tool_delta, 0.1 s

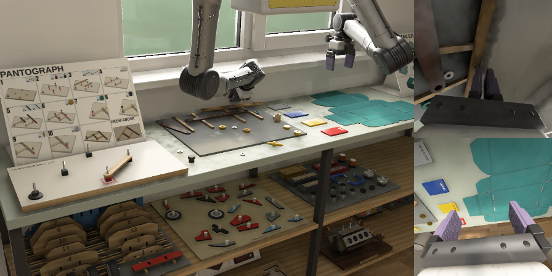R 548 410 1808, 0 100 0, 87 0 50, 94. L 120 536 1748, -34 73 60, -37 -68 63, 8. Base. Camera 600, 1 38 93, 100 -2 0

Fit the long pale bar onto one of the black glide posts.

R500500500 L501496518500500500492 B500500500
